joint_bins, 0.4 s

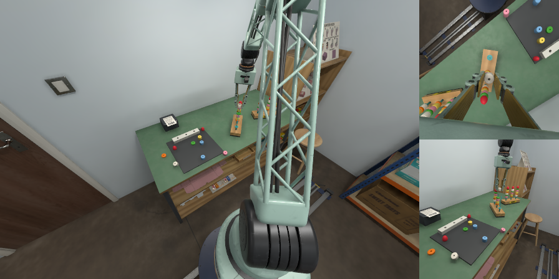R joints 37 39 94 0 48 7, 677 -490 235, -1 2 -100, 70 71 0, 29. Torso joints 155. Camera 48 166 785, 59 -37 -72, -54 -84 0

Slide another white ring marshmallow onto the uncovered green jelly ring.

130 136 119 128 129 126 31 128
